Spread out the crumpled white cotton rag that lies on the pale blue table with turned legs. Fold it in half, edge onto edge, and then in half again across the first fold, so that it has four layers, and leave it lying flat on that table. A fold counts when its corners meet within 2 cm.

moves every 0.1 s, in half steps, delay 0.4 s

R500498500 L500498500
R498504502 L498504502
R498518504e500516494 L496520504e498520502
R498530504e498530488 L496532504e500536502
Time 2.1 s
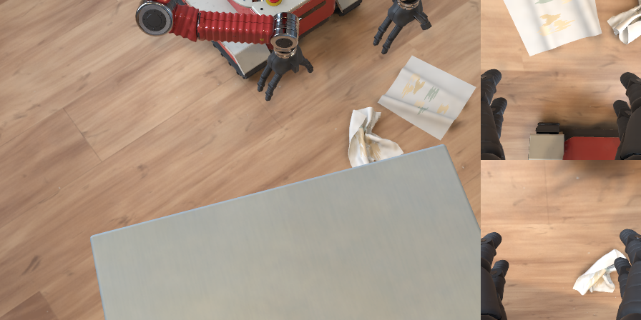C565 R510991537500600500581500558126t518426647i518574647m482574647r482426647e430921548 L593989572500600500419500442126t518574647i518426647m482426647r482574647e571935650

R500530500e500532488 L500530502e502538500
R502510496e500518488 L504508496e504522496
R502498496 L504496494
hold
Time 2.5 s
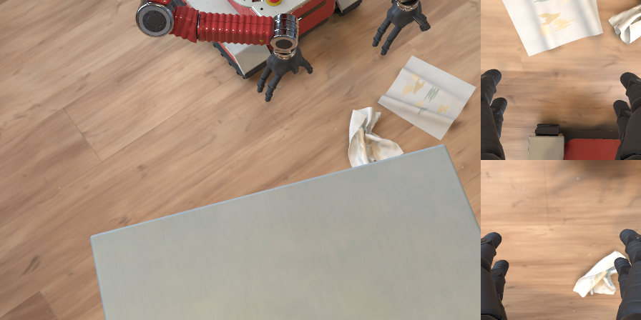C565 R510995538500600500581500558126t518426647i518574647m482574647r482426647e429924547 L593994572500600501419500442126t518574647i518426647m482426647r482574647e571939651

R500498500
hold
hold
R524512486494496494500t500503500i500497500m500497500r500503500 Lt500496500i500504500m500504500r500496500
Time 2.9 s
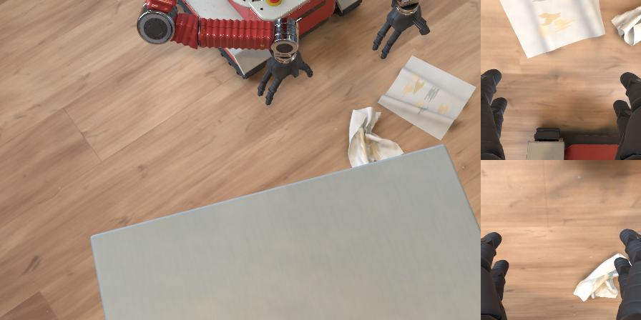C565 R510997537500600500581500558126t518426647i518574647m482574647r482426647e429926545 L593995571500600500419500442126t518574647i518426647m482426647r482574647e571942650

R550528469490492490500t500507500i500493500m500493500r500507500 Lt500493500i500507500m500507500r500493500
R561538461486492488500t500510500i500490500m500490500r500510500 Lt500490500i500510500m500510500r500490500
R569542455484490484500t500511500i500490500m500490500r500510500 Lt500490500i500510500m500510500r500490500
R571542453484490482500t500509500i500490500m500490500r500510500 Lt500491500i500510500m500510500r500490500
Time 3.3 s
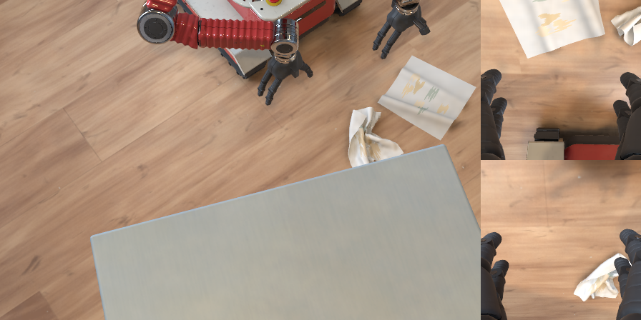C565 R514999535503600497580499560126t518428647i518572647m482572647r482428647e431927546 L593995571500600500419500442126t518572647i518428647m482428647r482572647e571942650

R573544453484490482500t500506500i500490500m500490500r500510500 Lt500493500i500510500m500510500r500490500
R571542453482490484500t500505500i500489500m500489500r500511500 Lt500495500i500511500m500511500r500489500
R571542453482488484500t500505500i500489500m500489500r500511500 Lt500495500i500511500m500511500r500489500
R569542455484488484500t500507500i500489500m500489500r500511500 Lt500494500i500511500m500511500r500489500
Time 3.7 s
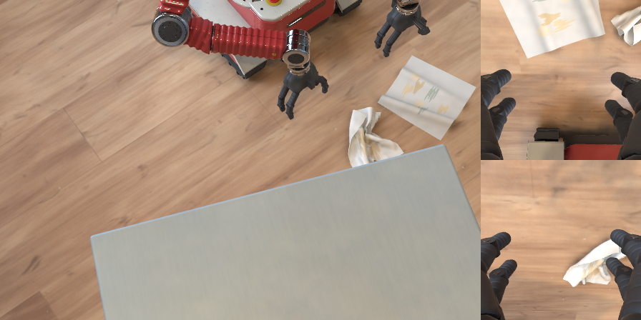C565 R527999526512599488576498565104t518440647i518561647m482561647r482439647e441930545 L593995571500600500419500442105t518560647i518440647m482440647r482561647e571942650

R571544453484490482500t500507500i500489500m500489500r500511500 Lt500493500i500511500m500511500r500489500
R569542455484490484500t500508500i500489500m500489500r500511500 Lt500492500i500511500m500511500r500489500
R565538459484490484500t500508500i500489500m500489500r500511500 Lt500492500i500512500m500512500r500488500
R553532465486492486500t500509500i500488500m500488500r500512500 Lt500491500i500512500m500512500r500488500
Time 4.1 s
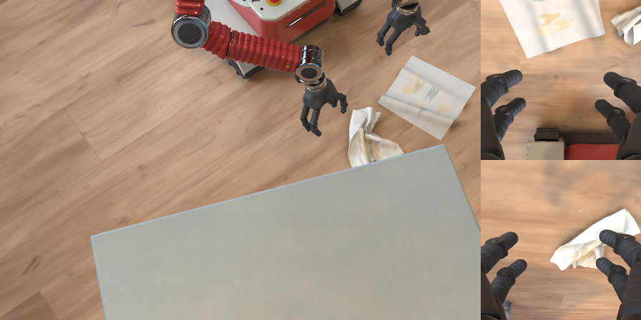C565 R543999516524594478570499571085t518447647i518548647m482548647r482452647e454933545 L593995571500600500419500442085t518553647i518452647m482452647r482548647e571942650

R540524473490494490500t500509500i500488500m500488500r500512500 Lt500491500i500512500m500512500r500488500
R524512484t500509500i500488500m500488500r500512500 Lt500491500i500505500m500505500r500495500
Rt500509500i500488500m500488500r500512500 Lt500491500i500504500m500504500r500496500
Rt500510500i500488500m500488500r500512500 Lt500490500
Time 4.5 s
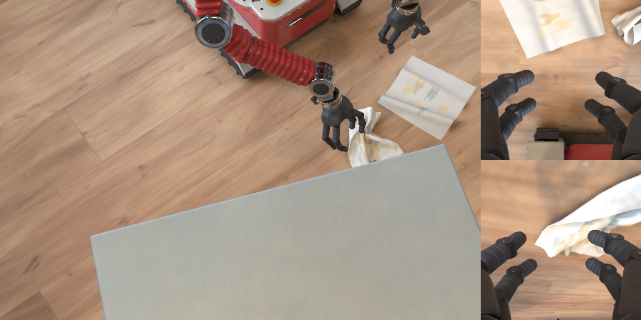C565 R557999506536588470565499576061t518457647i518535647m482535647r482465647e468933546 L593995571500600500419500442062t518543647i518466647m482466647r482534647e571942650

Rt500511500i500492500m500492500r500508500 Lt500497499i500506499m500506499r500494499
Rt500511499i500494499m500494499r500506499 Lt500490497i500517495m500517495r500483495
Rt500511499i500495499m500495499r500505499 Lt500497500i500500499m500500499r500500499
Rt500511500 L500496502t500496499i500503499m500503499r500497499
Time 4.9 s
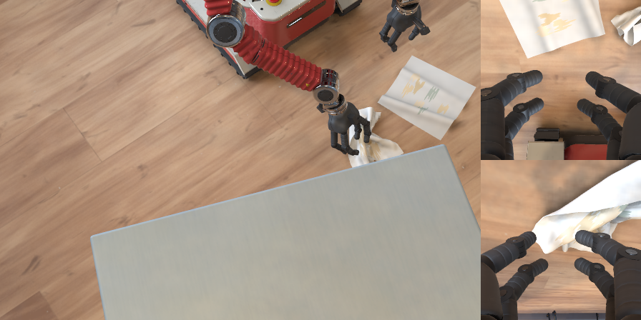C565 R560999504538587469564500577032t518470647i518519647m482519647r482481647e473933546 L593995571500600500419500442042t518530647i518473647m482473647r482527647e571942650

R500494500t500503499i500494498m500494498r500506498 L500494502t500501501i500491502m500491502r500509502
Rt500509496i500483493m500483493r500517493
Rt500502500i500500501m500500501r500500501 Lt500501501
Rt500502500i500499500m500499500r500501500
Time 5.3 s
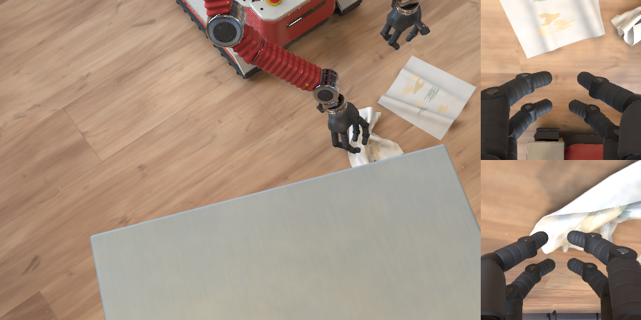C565 R560999504538587469564500577013t518484647i518513646m482513646r482487646e473933546 L593995572500600500419500442030t518525646i518479645m482479645r482521645e571942650

Rt500507498i500493497m500491496r500509496
R502506498t500499501i500505501m500504501r500496501
R508524492t500498501m500506502r500494502
R512532490t500497502i500509503
